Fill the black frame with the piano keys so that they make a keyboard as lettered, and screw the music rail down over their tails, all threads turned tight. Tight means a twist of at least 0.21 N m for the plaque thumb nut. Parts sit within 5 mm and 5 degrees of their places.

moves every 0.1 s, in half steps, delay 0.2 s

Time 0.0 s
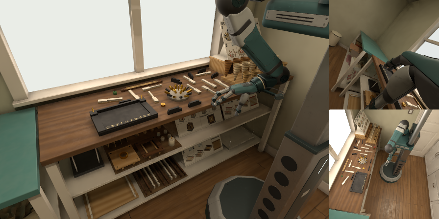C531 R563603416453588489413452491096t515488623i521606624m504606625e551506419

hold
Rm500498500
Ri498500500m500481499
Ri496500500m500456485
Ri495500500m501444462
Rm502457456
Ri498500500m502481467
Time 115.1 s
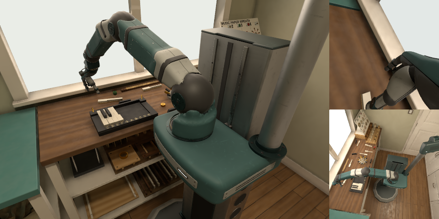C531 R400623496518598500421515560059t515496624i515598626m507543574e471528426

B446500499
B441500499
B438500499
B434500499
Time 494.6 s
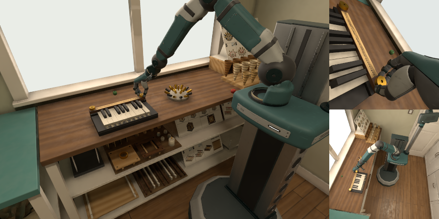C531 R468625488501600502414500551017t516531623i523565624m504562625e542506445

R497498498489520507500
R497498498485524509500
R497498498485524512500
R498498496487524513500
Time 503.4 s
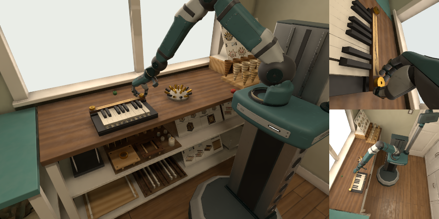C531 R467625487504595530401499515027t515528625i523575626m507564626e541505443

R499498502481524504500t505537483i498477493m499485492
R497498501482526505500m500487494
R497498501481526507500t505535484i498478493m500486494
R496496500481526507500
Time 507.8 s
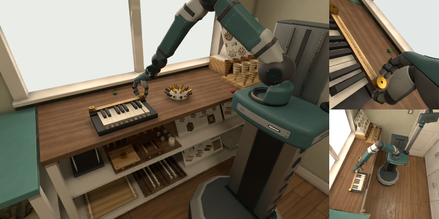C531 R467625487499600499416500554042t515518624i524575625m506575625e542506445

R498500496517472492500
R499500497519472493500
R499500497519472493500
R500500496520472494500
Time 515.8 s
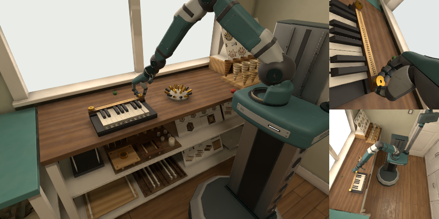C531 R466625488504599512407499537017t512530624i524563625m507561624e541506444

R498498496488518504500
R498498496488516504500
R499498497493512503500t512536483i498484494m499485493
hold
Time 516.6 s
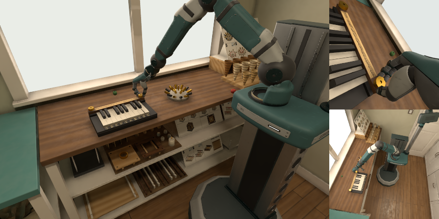C531 R466625487500600501414500551016t510531623i524563625m507562623e541506445

R498500499493510503500
R498500499492512505500
R498498499492512505500t516536483m498484493
R498498499492512505500
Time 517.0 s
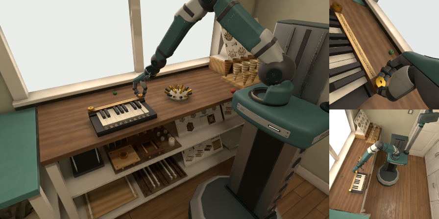C531 R466625487498600497418500557016t509531623i524562625m507562623e542506445

R498500499492510505500
R498500499495510504500t517536482
R498498499494512506500
R498498499492512505500
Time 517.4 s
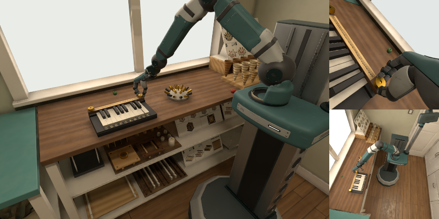C531 R466625487495600494421500562016t509531623i524563625m507562624e542506445

R498500499492512505500t518536482i497483493
R497498501494512506500
R499498502494510506500t518534483i496480492
R499498502494510506500
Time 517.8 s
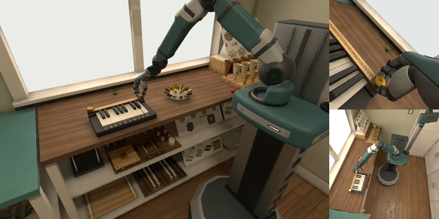C531 R466625487491599490426500568015t510532623i525564625m507561624e542506445

R500498500494512506500
R500498500494512506500
R499498502494512506500
R499498502494512506500t518534483
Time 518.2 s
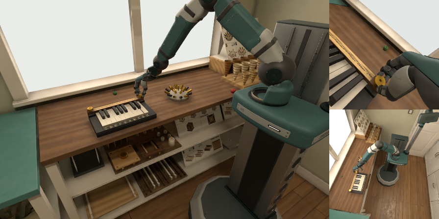C531 R466625487486598487431500572015t511532623i525564626m506561623e542506445

R499498502494512506500
R499498502496512507500
R499498502496510507500t513526489i496484494m499489495
R497498501497508505500t505509498i499494499m500496499
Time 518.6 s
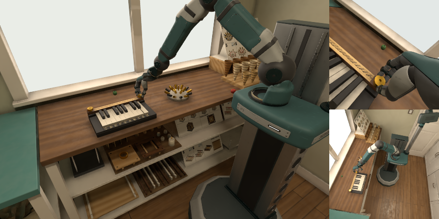C531 R466626487482597485436500577015t512532623i525564626m506560623e542506446

R499498502497508505500t500499500i500501500m500501500
Rt501497500i500503500m500503500
Rt501495500i500505500m500505500
R500498500497504501500t504487501i500512499m500515501
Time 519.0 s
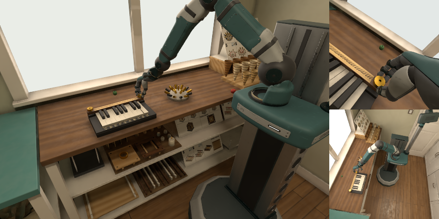C531 R466625487479596484439500579019t510530623i525566626m506562624e542506446

Rt505486501i499509499m500517501
Rt504490501i499505499m500510501
Rt502498500i499500500m500502500
R498500499503498499500m500498501
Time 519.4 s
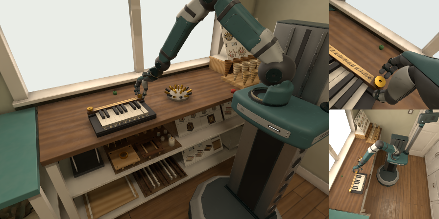C531 R466625487478596483440501580045t514517624i524576625m506578625e542505446

R493500496507486493500t500502500
R490500494513476487500
R493500493514472485500
R496500495514472485500
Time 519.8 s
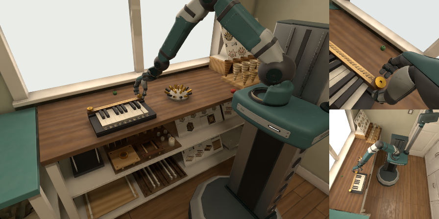C531 R465625486484598486433500574042t515518624i524575625m506576625e542506445

R498500496516472486500
R497500498517470487500
R497498498517472487500
R498498496516472489500
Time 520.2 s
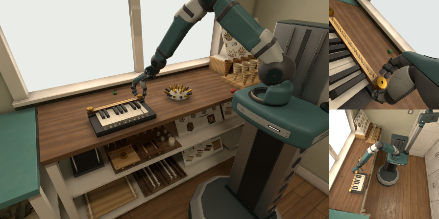C531 R465625486497600496418500557042t515518624i524575625m506576626e541506445

R499500494518472490500
R499500494517472492500
R499500494519472493500
R500500496520472494500
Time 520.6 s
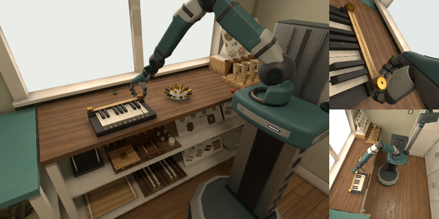C531 R465625486504599509408500539042t515518624i524575625m506576626e541506444

R500502496520472494500
R499502497520474494500t500505500i500495500m500494499
R499500497515480498500t500511500i500488500m500488499
R501500498510488499500i500501500m500488500
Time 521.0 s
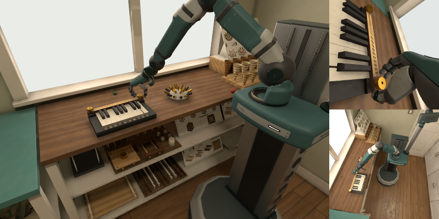C531 R464625485505597526402500518041t515519624i524575625m506575625e540506443

Rt500510500m500489500
R502502497498502499500t500501500i499494499m500501500
R498500499493508500500t501512496i499486498m500497497
R498500499487514501500t503523491i498480496m500491494
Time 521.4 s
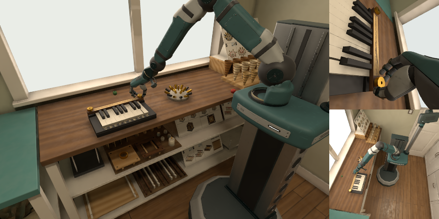C531 R465625486504595530401500513027t515527625i524575626m506564626e540506442

R500500500486516503500t503528489i498480495m499488495
R500498500486516503500t504531487i498479494m499488495
R497498498486516503500t504533485i499479493m499488494
R495498497488516504500t503531486m500489495
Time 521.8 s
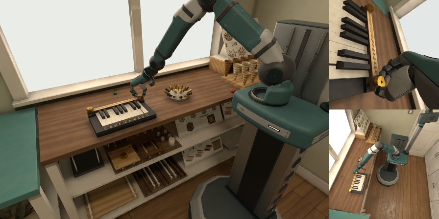C531 R465625486505598520403500525020t516530623i522569626m506561623e541506443

R497498498488516504500t504534485i499478493m500486495
R495498497488516504500m500487495
R496498495488516504500
R496498495488516504500
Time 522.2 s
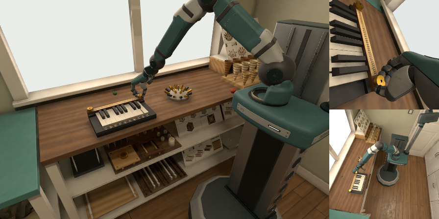C531 R465625487504599511407500537018t515530623i524567626m506560623e541506444

R496498495488516504500t505534484i497484494m499486493
R496498495490516505500
R496500495493510503500
hold
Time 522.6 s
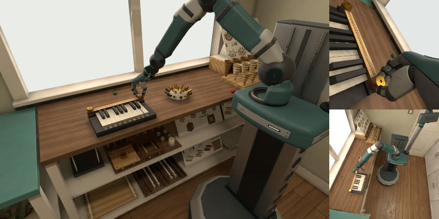C531 R465625486501600503412500548016t512531623i524564625m505561623e541506444

Rt510534484
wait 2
R496498495496504502500
R496498495495508504500
R498498496493510503500
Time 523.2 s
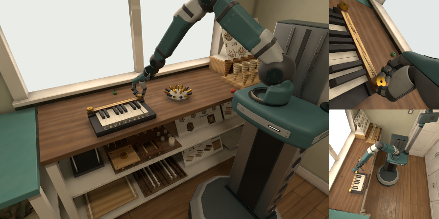C531 R465625486501600501413500550016t511531623i524563625m505561623e541506444

R498498496493510503500
R497500498495510504500t512534484
R498500496495510504500
R498498496493510503500
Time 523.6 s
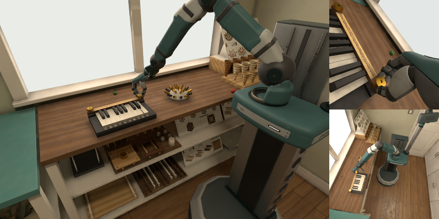C531 R465625486498600497417500555016t510531623i524563625m505562623e541506445

R497498498493510503500
R497498498494510506500
R497498498494510506500
R497498498494510506500t515534484i497484494
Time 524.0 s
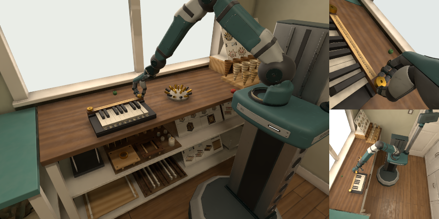C531 R465625486496600494421500561016t510531623i524563625m505562623e541506445

R498498499494510506500
R498500499494510506500
R498500499494510506500
R498500499494512506500t517534483
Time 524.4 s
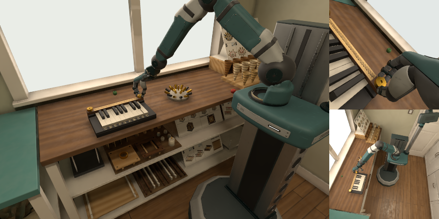C531 R465625486491599491425500566016t509531623i523563625m505562623e542506445

R498500499494512506500
R498500499494510506500
R498500499494510506500
R498498499494510506500t517533484i497482493m501486494
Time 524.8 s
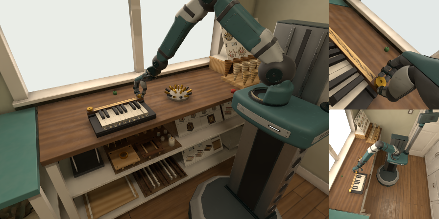C531 R465625486487598487430500571015t509533622i524564625m504561623e542506445

R497498501494510506500
R497498501494512506500
R499498502496510507500t513524491i497485495m500490496
R499498502497508505500t505509498i499495499m500496499
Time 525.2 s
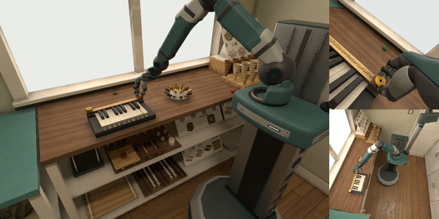C531 R465625486483597485435500576014t510533622i524565625m506560623e542506445

R499498502498506503500t500499500i500501500m499501500
R499498502498504503500t500497500i500503500m499503500
R500500500498504503500t501496500i500505500m499505500
Rt504487501i500512500m500514501
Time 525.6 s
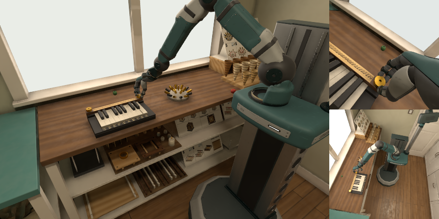C531 R465625486479596484438500578017t509531622i525566626m505561624e542506445

Rt506485502i499508500m501515502
Rt505489502i499504500m502509501
Rt503497501
R500498500t501500500i500500499
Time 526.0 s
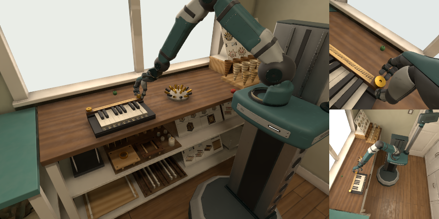C531 R465625485478596483439500579042t513519624i524576626m505575625e542506445

R500486500i500501500
R500474500
R500468500
R500470500
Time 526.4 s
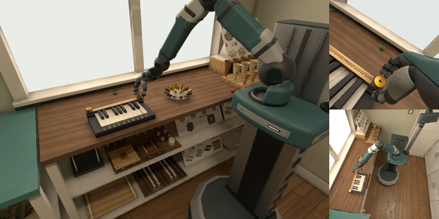C531 R465623486478596483439500579043t515518624i524576625m507576625e543504445

R500480500
hold
hold
hold
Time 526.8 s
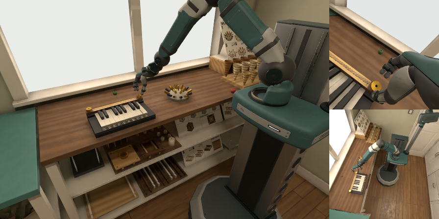C531 R465618486477596483439500579044t515518624i524577626m507576625e545502443

hold
R473500483506486494500
R443500467513470491500
R424500455518460490500
R417500448521456489500
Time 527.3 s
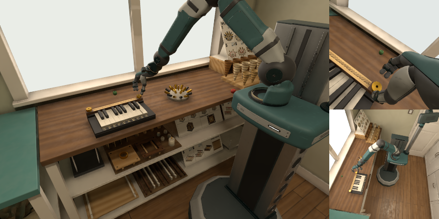C531 R461618483481597485433499574044t515518624i524577626m507576625e542503442

R413500443522454491500
R411500442522454491500
R413500443522454491500
R413500443523456493500
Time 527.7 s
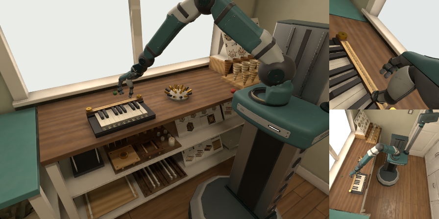C531 R443618473493600496412495548044t515518624i524577626m507576625e534510437

R412500440523456493500
R414502441523456493500
R416502442524458496500
R419502444523460498500
